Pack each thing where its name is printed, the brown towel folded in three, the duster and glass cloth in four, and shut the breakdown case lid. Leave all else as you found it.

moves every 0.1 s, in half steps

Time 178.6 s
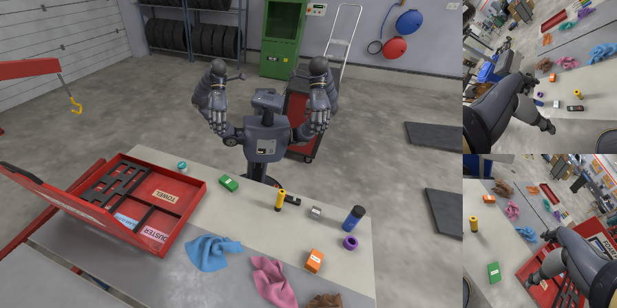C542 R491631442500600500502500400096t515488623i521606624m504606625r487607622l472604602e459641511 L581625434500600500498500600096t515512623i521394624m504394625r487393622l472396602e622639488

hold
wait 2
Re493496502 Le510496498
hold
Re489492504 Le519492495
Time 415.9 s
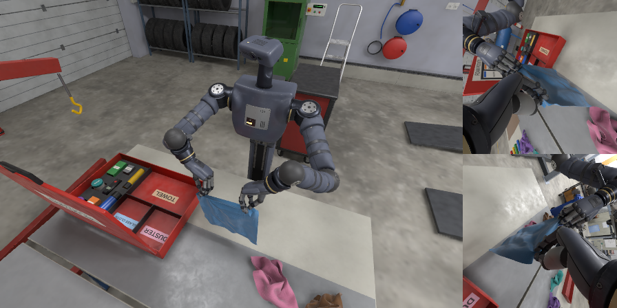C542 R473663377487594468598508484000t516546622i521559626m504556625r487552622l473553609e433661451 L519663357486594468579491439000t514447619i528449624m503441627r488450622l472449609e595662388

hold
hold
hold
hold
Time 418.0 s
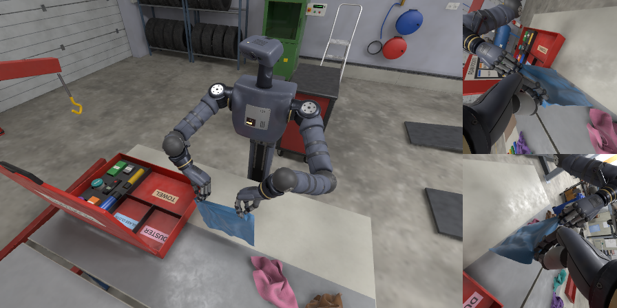C542 R470672376487594468598508484000t516546622i522559626m504556625r487551622l473553609e432666454 L515672357487594469579491439000t514447619i528449624m503441627r488450622l472449609e594666390

R488544506 L483544505
R494540513 L491538511
R502532520 L499534517
R508528525m500494497 L507530523
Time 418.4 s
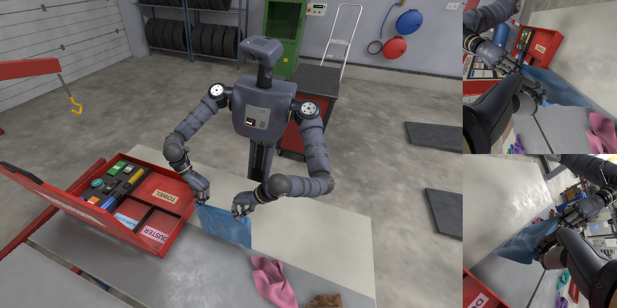C542 R468680378487594469598508484000t516546622i522558626m504556625r487551622l473553609e430671459 L513679359487594469579491439000t514447619i528449624m503441627r488450622l472449609e594671392

R510526529 L512526530
R512524530 L513524531
R512524530 L513524531
R512524530 L512524530
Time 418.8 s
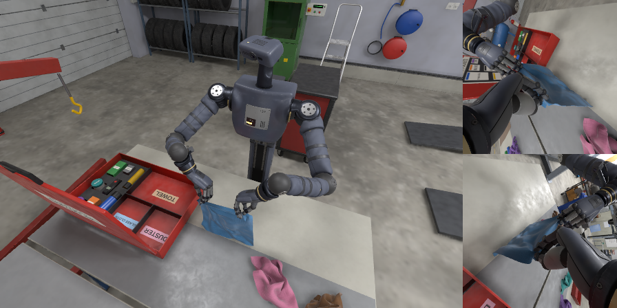C542 R471686385487594468598508484000t516546622i522558626m504555625r487551622l473553609e429676465 L516686366487594469579491439000t514447619i528449624m503441627r488450622l472449609e599676395

R512524530 L513524528501500498500
R510526529 L513526528
R511528527503500500500 L511528527
R510528526 L511528527501500498500
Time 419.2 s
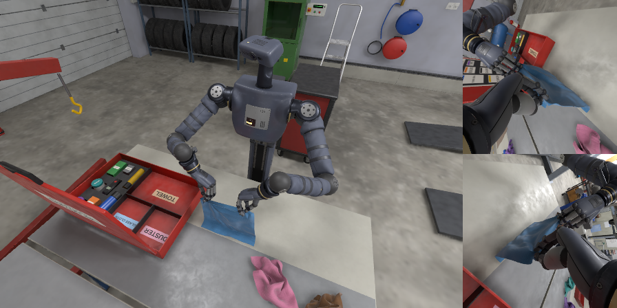C542 R474692391487594469598508484000t516546622i522558626m504555625r487551622l473553609e428680470 L518691372488594469579490439000t514447619i528449624m503441627r488450622l472449609e604680399

R510528526503500500500 L511528524
R510530526 L511530524503500500500
R511530524503500500500 L510530526504500498500
R510528526504500498500 L511528524504500498500
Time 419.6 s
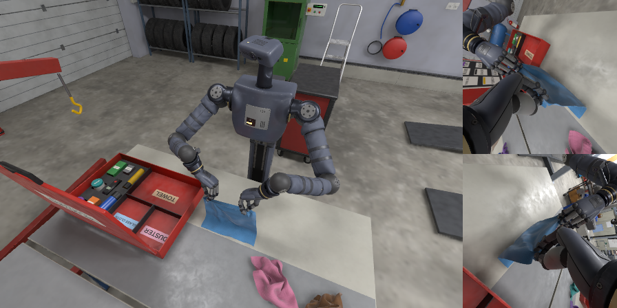C542 R476698396487595470598508484000t516546622i522558626m504555625r487551622l473553609e428683475 L520697377488595470579491439000t514447619i528449624m503441627r488450622l472449609e608683402

R508528525 L511528524
R510528526501500498500 L513530526503500500500
R510528526503500500500 L511530527
R510528526503500500500 L511528524503500500500
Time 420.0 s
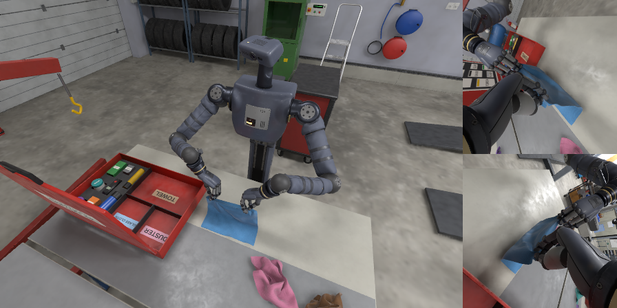C542 R478704402488595472598507484000t516546622i522558626m504555625r487551622l473553609e428686481 L523704383489595472579491439000t514447619i528449624m503441627r488450622l472449609e612686406

R510530526503500500500 L511528524504500498500
R510530526 L511530524
R508530525501500498500 L510530526
R510530526504500498500 L511528527501500498500
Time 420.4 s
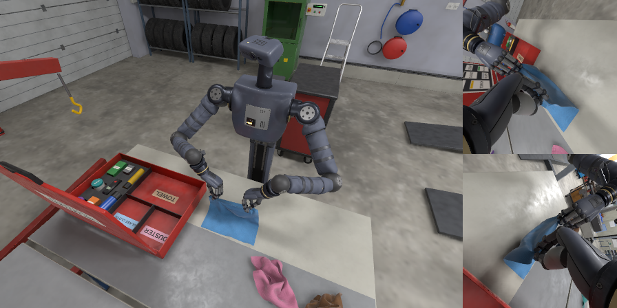C542 R480711408489596474598507484000t516546622i522558626m504555625r487551622l473553609e428689486 L525711389490596474579492439000t514447619i528449624m503441627r488450622l472449609e616689410

R511528524 L513528526504500498500
R508524522 L511526522
R508522519501500498500 L508522519
R504516514 L506516515
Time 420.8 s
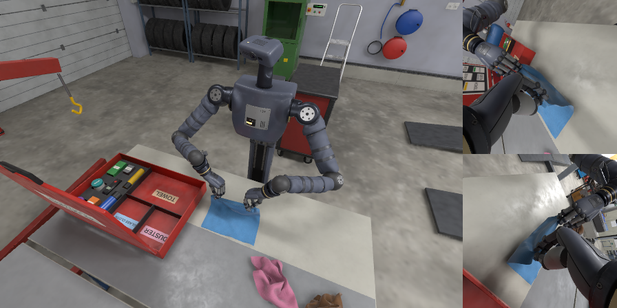C542 R482716412489596475598507484000t516546622i522558626m504555625r487551622l473553609e428691491 L527716394490597476579492439000t514447619i528449624m503441627r488450622l472449609e619691414

R501510508 L504510508501500498500
R500504503502500501500
hold
R500500500
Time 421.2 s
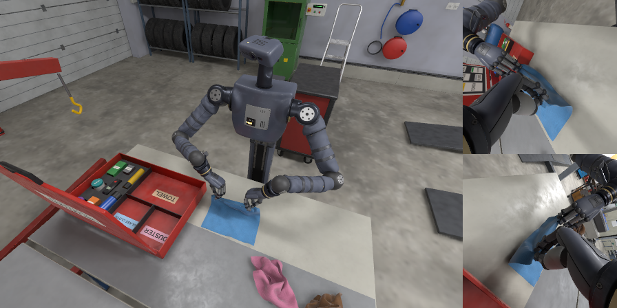C542 R483718414489597476598507484000t516546622i522558626m504555625r487551622l473553609e428691492 L528718395491597476578492438000t514447619i528449624m503441627r488450622l472449609e620691415

hold
hold
hold
R500500497 L500500497
R498500493501500498500 L499502494
